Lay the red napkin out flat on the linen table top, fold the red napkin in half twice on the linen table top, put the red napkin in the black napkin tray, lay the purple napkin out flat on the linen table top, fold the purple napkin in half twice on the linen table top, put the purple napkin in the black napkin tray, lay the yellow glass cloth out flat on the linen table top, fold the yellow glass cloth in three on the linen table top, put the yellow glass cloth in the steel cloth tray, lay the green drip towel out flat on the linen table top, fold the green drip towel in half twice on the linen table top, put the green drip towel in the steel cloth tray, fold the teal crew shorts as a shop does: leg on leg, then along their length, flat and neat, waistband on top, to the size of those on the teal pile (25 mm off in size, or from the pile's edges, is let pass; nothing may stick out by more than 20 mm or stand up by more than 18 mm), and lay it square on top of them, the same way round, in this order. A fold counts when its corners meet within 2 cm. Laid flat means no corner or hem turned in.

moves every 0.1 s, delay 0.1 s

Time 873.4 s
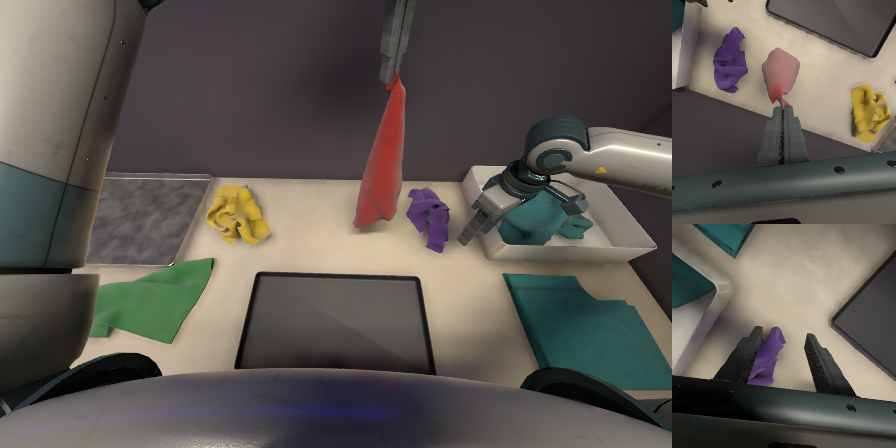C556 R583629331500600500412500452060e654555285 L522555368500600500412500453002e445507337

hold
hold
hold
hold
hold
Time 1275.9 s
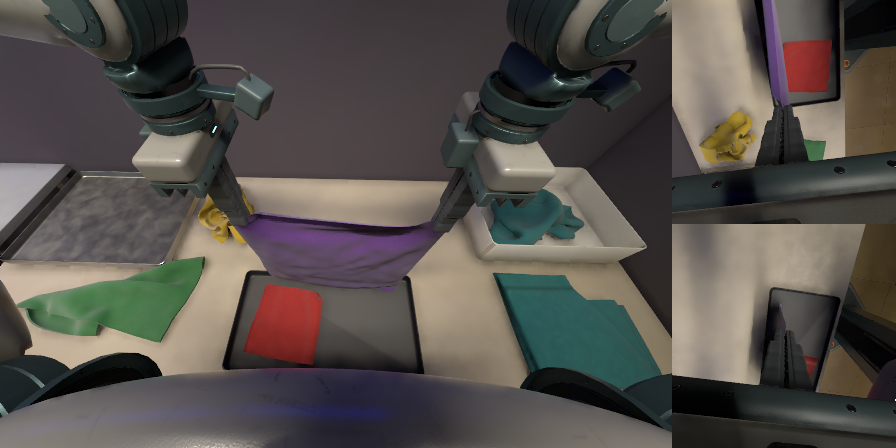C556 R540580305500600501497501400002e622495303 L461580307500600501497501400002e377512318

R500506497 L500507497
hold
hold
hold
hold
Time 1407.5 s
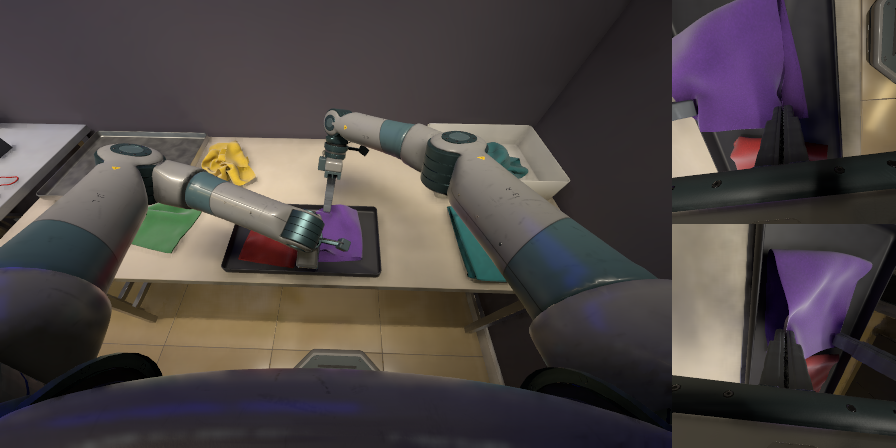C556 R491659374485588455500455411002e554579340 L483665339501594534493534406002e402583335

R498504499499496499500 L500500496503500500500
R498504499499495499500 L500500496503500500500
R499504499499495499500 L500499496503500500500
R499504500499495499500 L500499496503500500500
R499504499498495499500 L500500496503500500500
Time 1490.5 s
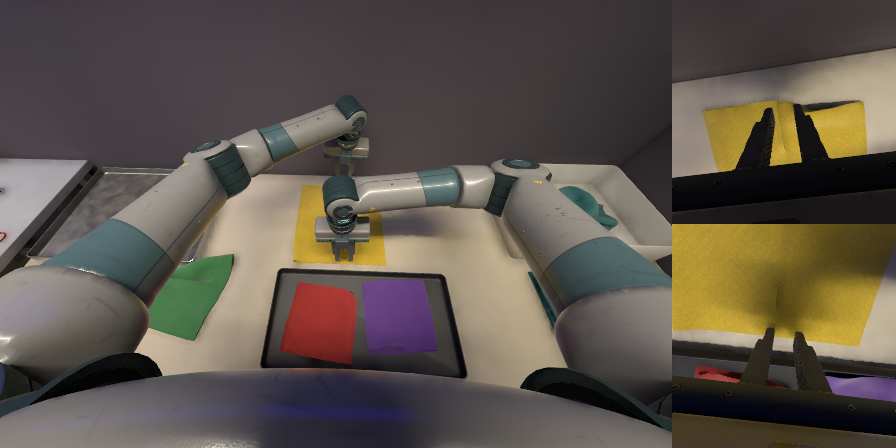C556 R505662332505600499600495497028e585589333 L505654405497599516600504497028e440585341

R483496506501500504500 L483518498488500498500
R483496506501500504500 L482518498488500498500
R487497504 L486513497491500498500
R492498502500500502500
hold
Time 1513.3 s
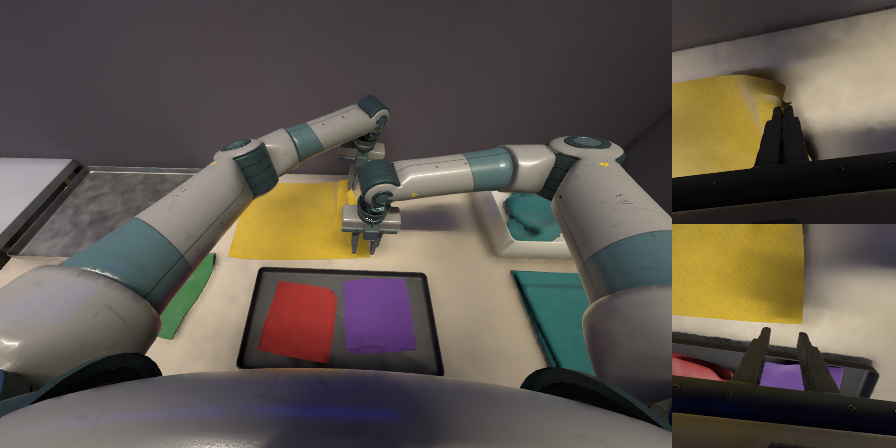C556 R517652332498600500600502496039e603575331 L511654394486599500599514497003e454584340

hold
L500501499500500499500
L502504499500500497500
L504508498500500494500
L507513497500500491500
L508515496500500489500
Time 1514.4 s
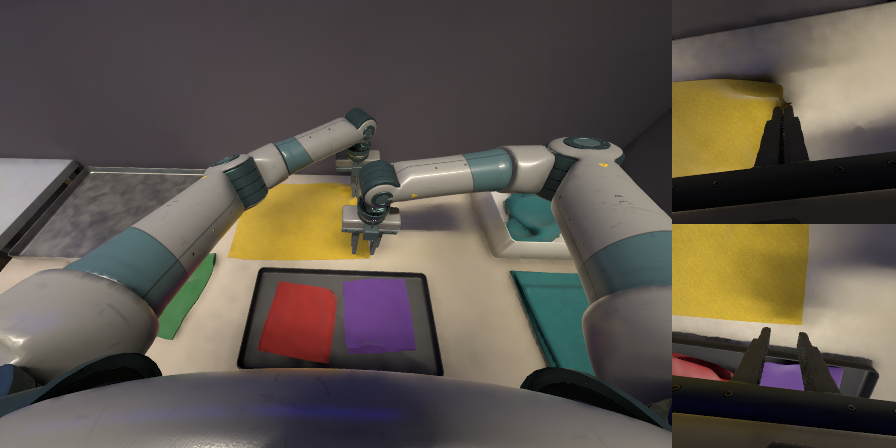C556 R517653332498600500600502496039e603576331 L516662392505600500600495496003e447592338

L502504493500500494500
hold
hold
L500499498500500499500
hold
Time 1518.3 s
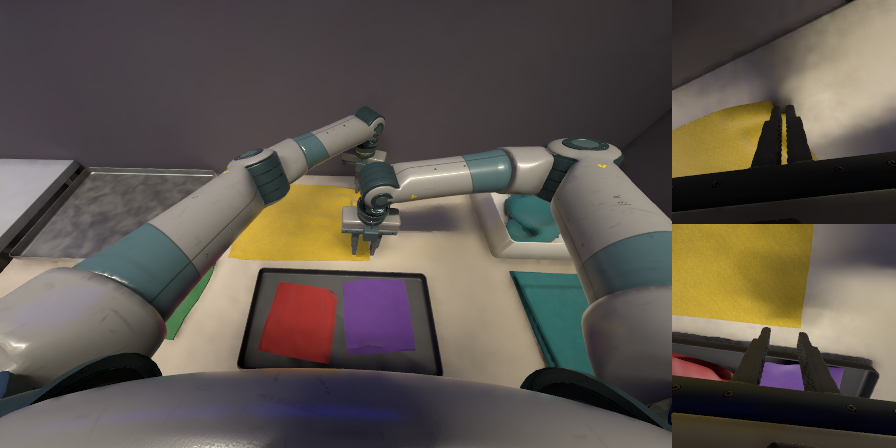C556 R517653332498600500600502496039e602576331 L519664398499600500596501471007e460587338

L497502490
L497504492
L497505493e497503501
L498506495
L498504496
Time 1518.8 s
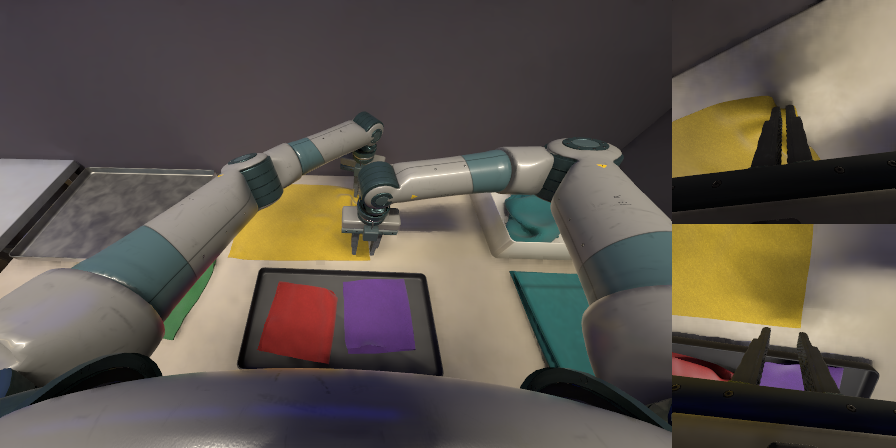C556 R517653332498600500600502496039e602576331 L518666395499600500596501471007e456590338

L499502498
hold
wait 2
L500501500500499500500
L500502503500497500500
L502502507500495500500
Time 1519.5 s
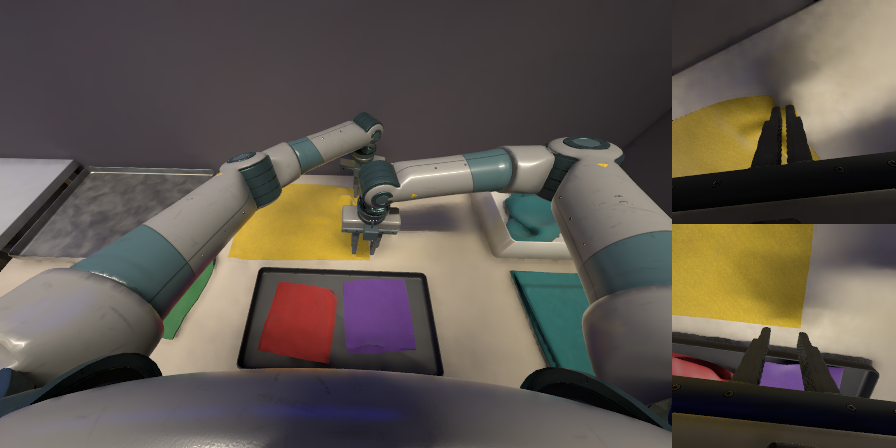C556 R517652333498600500600502496039e603575331 L518666395499600500596501471007e455590338

L503502511500493500500
L503502513500492500500
L503502514500491500500
L503502514500491499500
L503502513500491499500
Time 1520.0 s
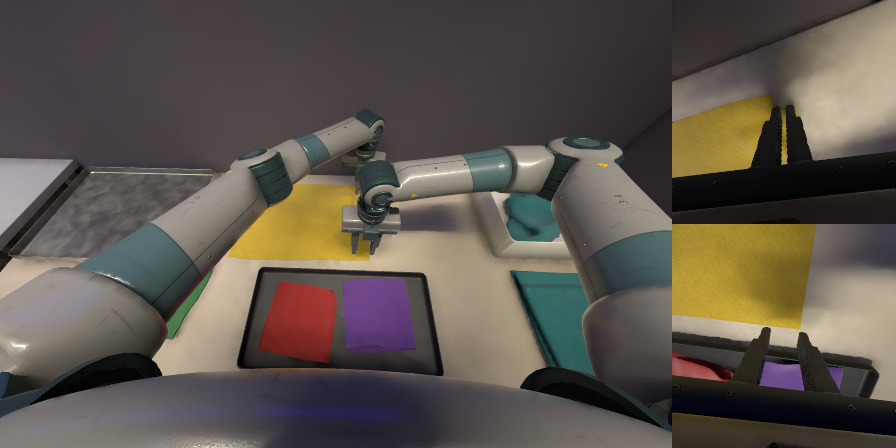C556 R517652333498600500600502496039e602575331 L520666400499600500598501480007e463587338

L502502511500492500500
L502502508500493500500
hold
hold
hold
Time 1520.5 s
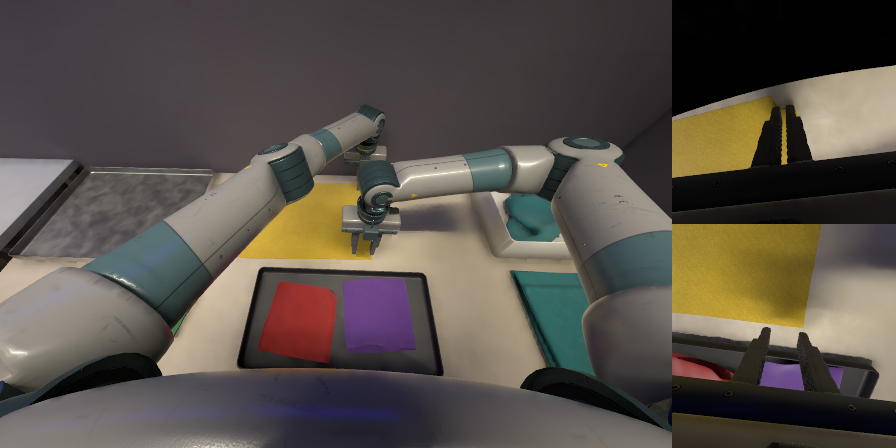C556 R517652333498600500600502496039e602575331 L521666405500600499600500491007e473582336

L498502498
hold
hold
L498499497500500500506
L498496497500500500508
L498492497501499500500
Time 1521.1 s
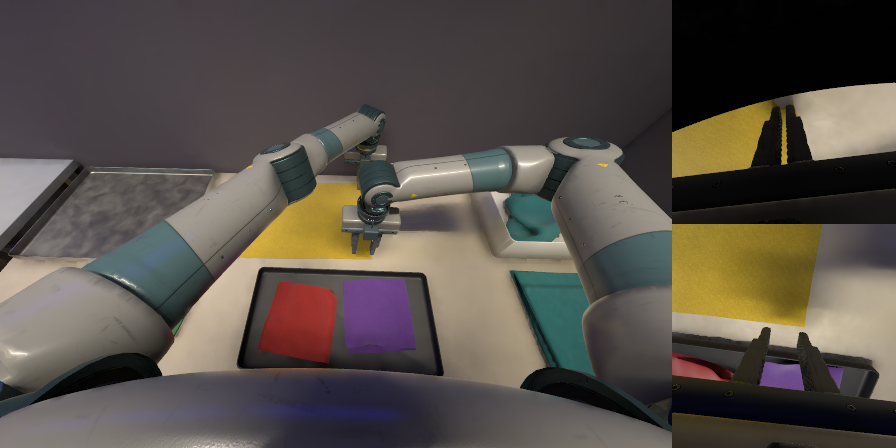C556 R517652333498600500600502496039e602575331 L521666405500600500600500491013e474582336

L498486496501499500515
R499499499 L498482495502497499500
L498480495503496499506
L497482495
L498486496502497500500
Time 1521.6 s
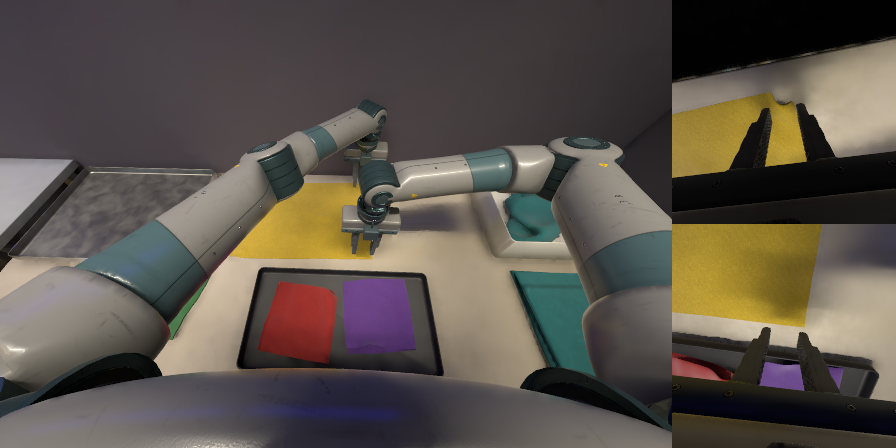C556 R517652332498600500600502496039e602575331 L521661404500600502600500494036e466583338

L499491497
hold
hold
L499498498
hold
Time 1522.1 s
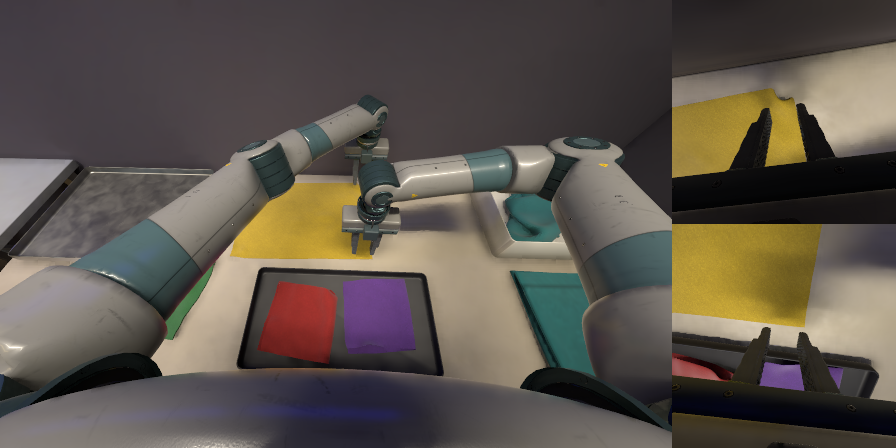C556 R517652332498600500600502496039e602575331 L521658404499600504600501497036e463583339

hold
R509495498 L500501493499500500504
R520490497500500499504 L502505487
R537484495 L504509480498500501500
R549480493500500499497 L505511477498500501500
R558479492500500499500 L504510481498500501500
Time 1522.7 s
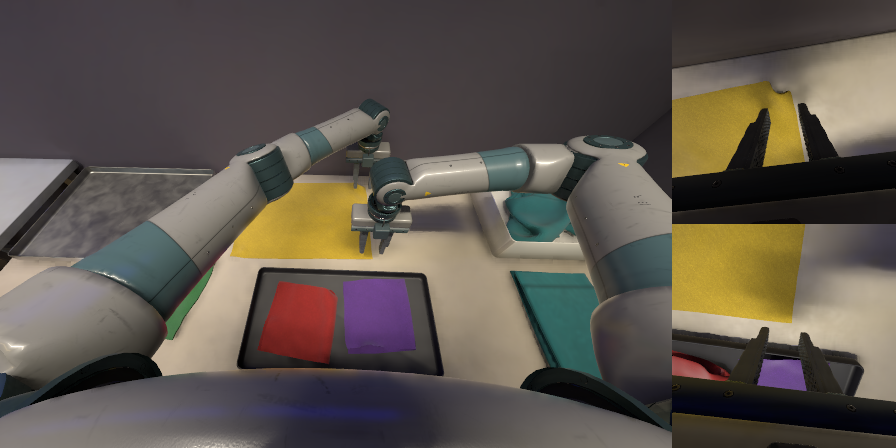C556 R525649332499600500600501496043e608573329 L522660400499600502600501497040e462585338

R561481490 L502508488
R563483490 L499506494e506499499
R562486490 L498505497499500500500
R559488490 L498506499
R551491491 L499508499
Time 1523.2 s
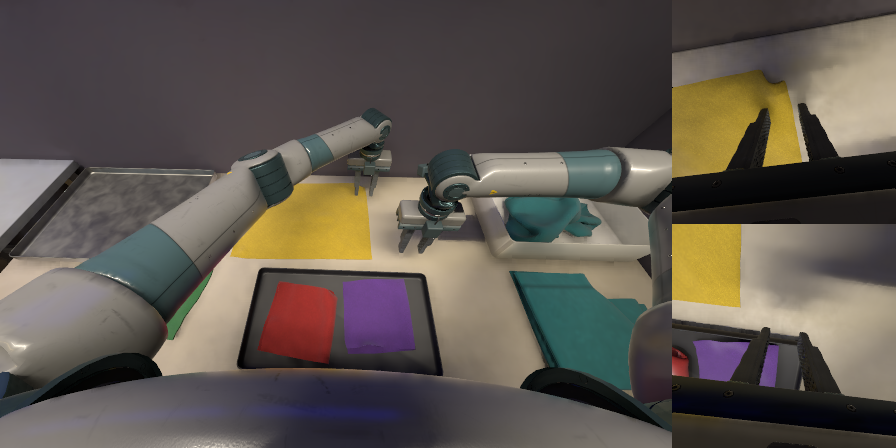C556 R550643329499600501600501497040e631566314 L523664396498600500600502497040e462588337

R536493493 L499509499
R519496496 L499508499
L498506499
R501499500
hold
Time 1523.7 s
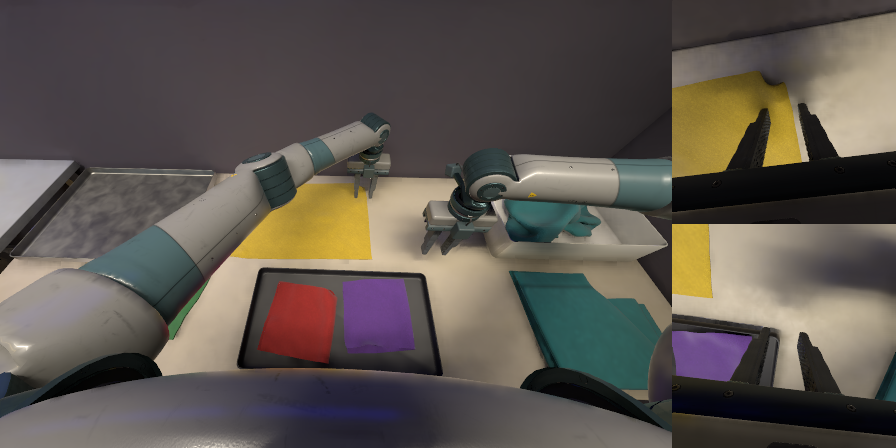C556 R562641327499600500600501497040e643563302 L522667397498600500600502497040e463589337

hold
hold
hold
L498502499500500499495
L497501499500500499489
L497502499
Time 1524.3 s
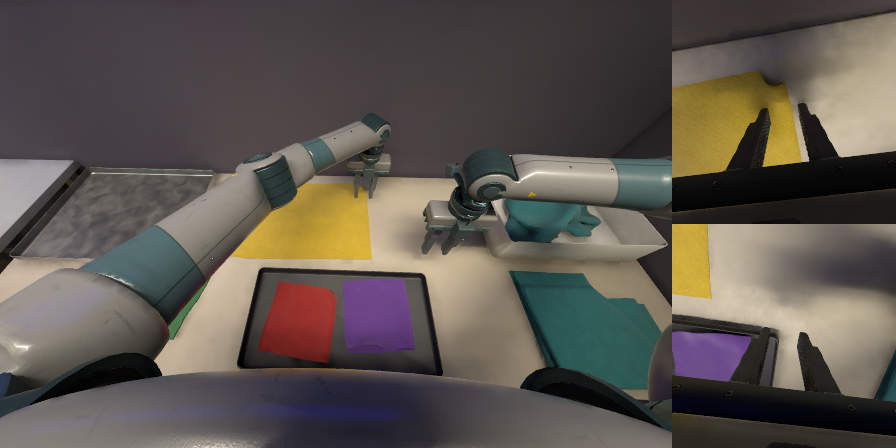C556 R562641327499600500600501496040e643563302 L522667397498600500600502497030e463589337

L496502498500500500493
L495502498
L495502498500500500494
L494502499
L494502499500500499495
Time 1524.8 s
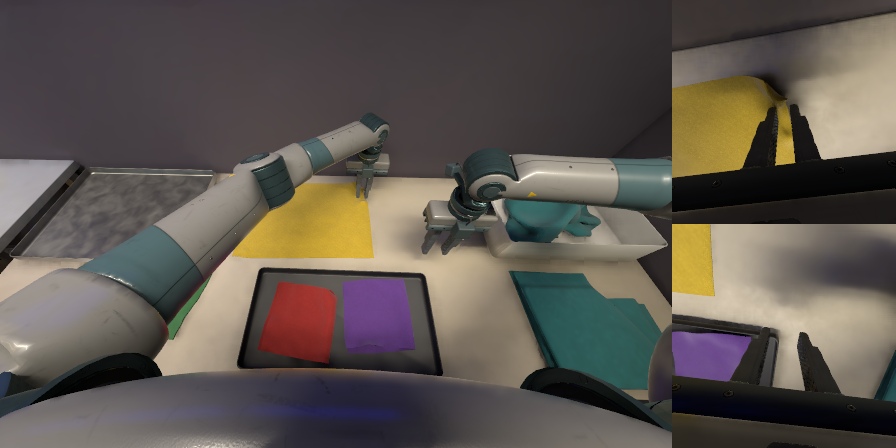C556 R562641327499600500600501496040e643563302 L521667397498600500600502497017e462589337

L493502499
L494502498500500499496
L493502499500500500500
L494502499500500500495
L493502499
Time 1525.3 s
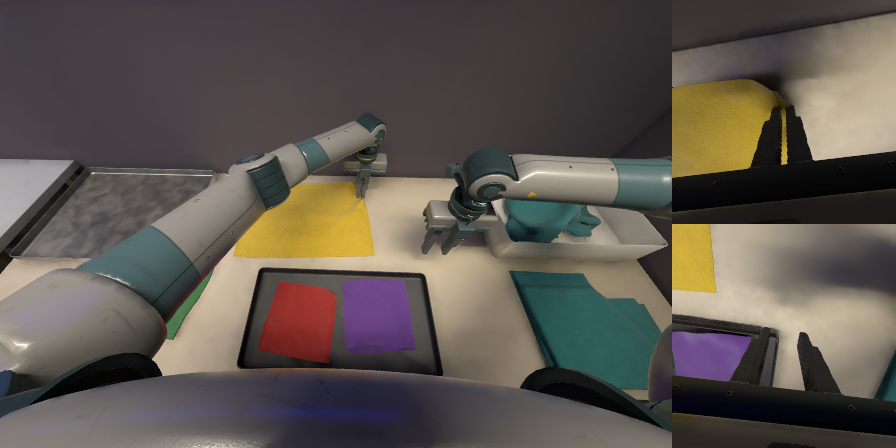C556 R562641327499600500600501496040e643563302 L520667397499600500600501496007e459590337

L494502498
L494502498
hold
hold
hold
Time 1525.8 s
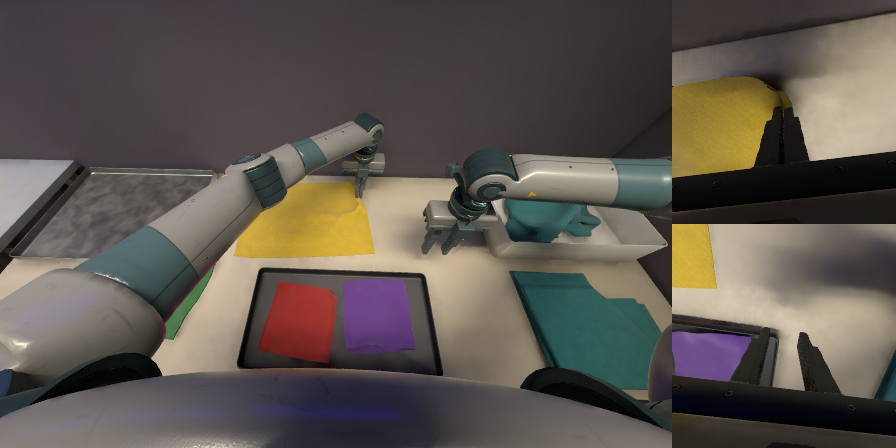C556 R562641327499600500600501496040e643563302 L518667397499600500600501496003e458590338

hold
L497497499502499500500
L496492499504498499500
L495483498507497499500
L494475496509495498500
L491468492512491498500
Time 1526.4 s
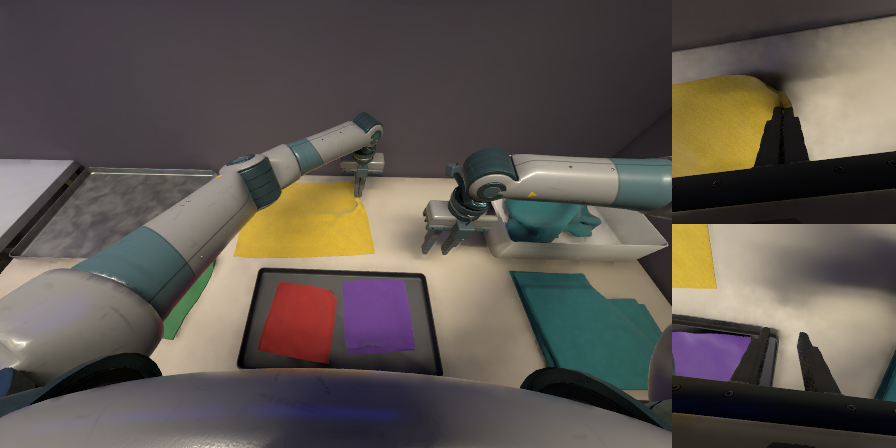C556 R562641327499600500600501496040e643563302 L517665397499600504600501498003e453591338

L487465490513487497500e459499504
L483468488512484497500
L481473487510481496500
L480479487508479496500
L480483486507478496500
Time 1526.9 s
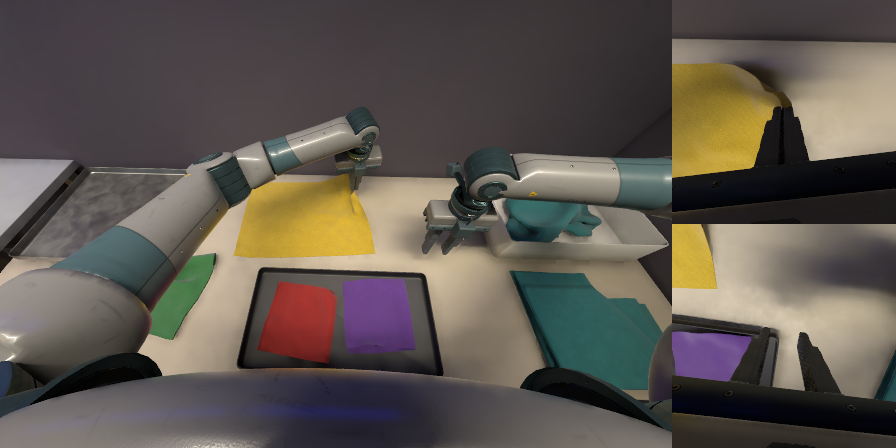C556 R562641327499600500600501496040e643563302 L513652393500598521599496516003e437591339

L479487486506478497500
L478490487506478497500
L478493487505478496500
L478496486505478494500
L478500486504479493500e478515490
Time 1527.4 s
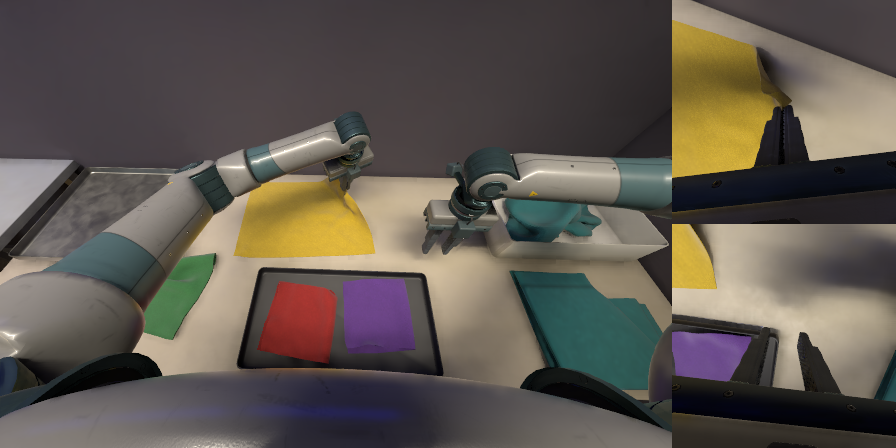C556 R562641327499600500600501496040e643563302 L504647388497595530588488545003e428595337

L477504486504479492500
L478507487504479491500
L478510486503479491500
L478513486503480490500
L478515486503481488500
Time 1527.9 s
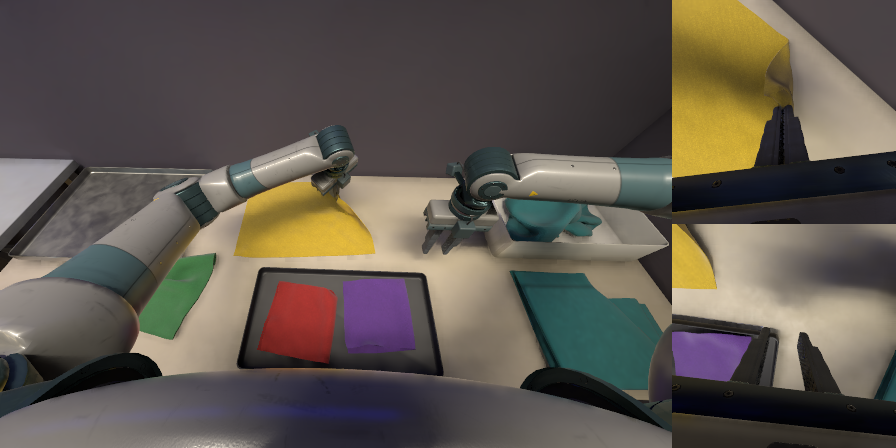C556 R563641327499600500600501496040e643563302 L496649383498594535569476568003e418602331

L479519486503483487500e469525475
L480521487502485486500
L484522489501489486500
L487520492500493486500
L491516495500496488500
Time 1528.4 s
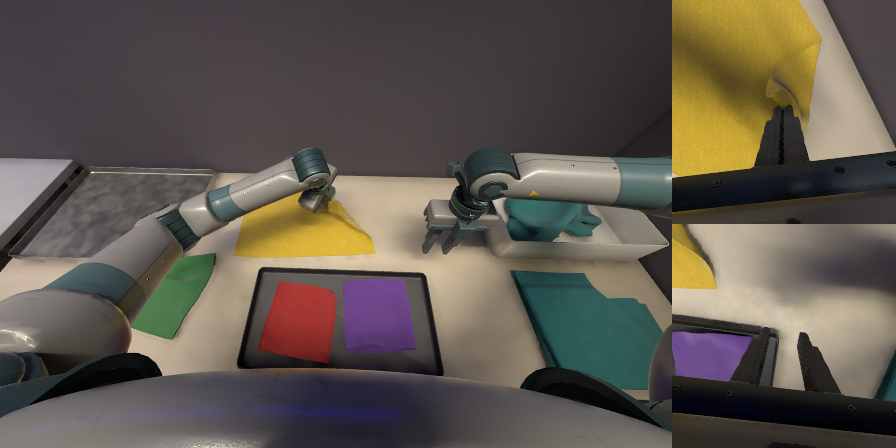C556 R563640327499600500600501496040e643563302 L488656377506592538545463581003e406613321

L494511497500497490500
L497506498500498493500
hold
hold
L499500499
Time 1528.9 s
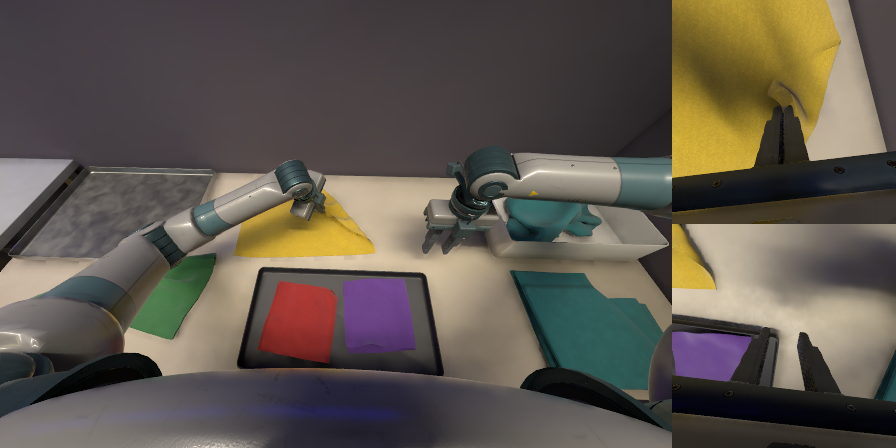C556 R563640327499600500600501496040e643563302 L486661376517591539537458583003e400617314

hold
hold
hold
L499499497498500501518
L498499494495500502523
L496499488489500505500
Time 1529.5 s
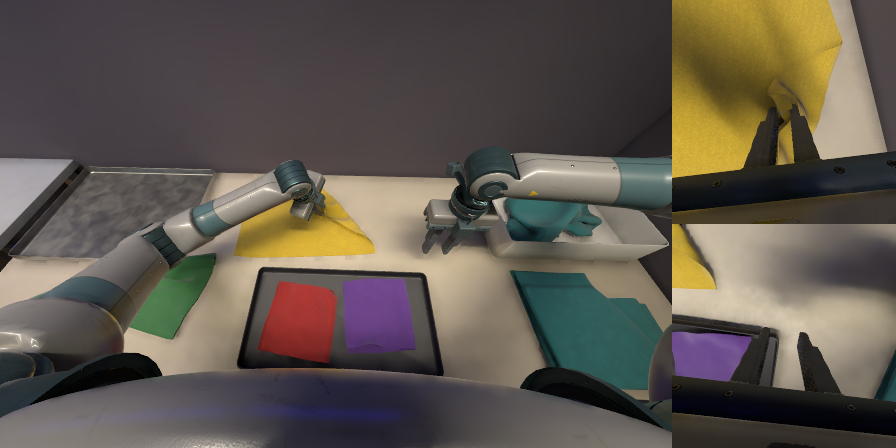C556 R563640327499600500600501496040e643563302 L486661376517591538537459583026e399617314

L492499483484500507500
L490499478481500509500
L489498476480500509500e514486517
L491493479483501508500
L493486485486500506505e509479519
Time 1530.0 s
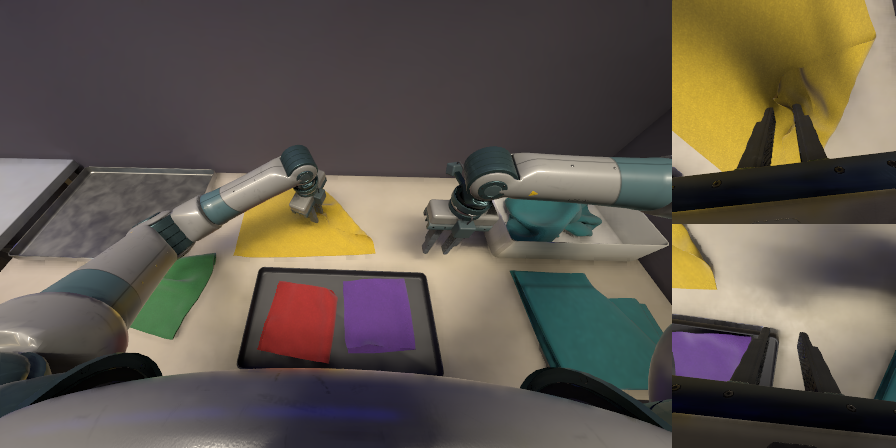C556 R563641327499600500600501496040e643563302 L482661369507599516540483590026e404614319

L497480492490500504500e505473521
L499476498494500503500e503468522
L500478501496500502497e502471519
L500483502
L500489501e501486509
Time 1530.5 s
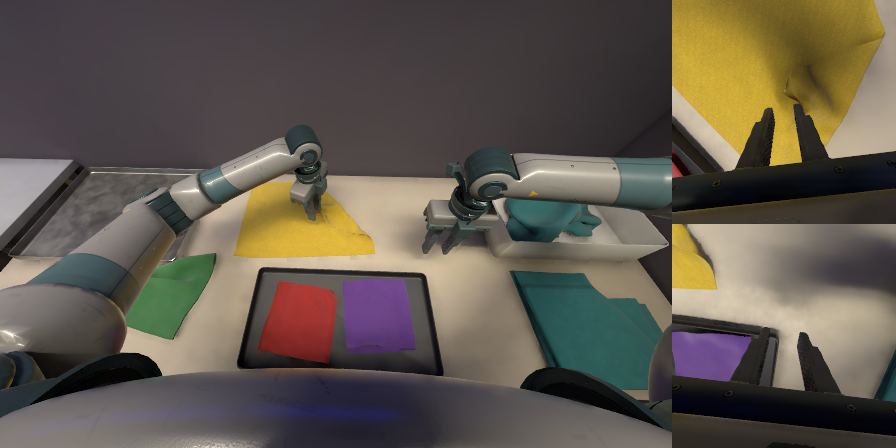C556 R563641327499600500600501496040e643563302 L481653367501600504540496591028e405602328

hold
hold
hold
hold
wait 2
L498502506499503500495
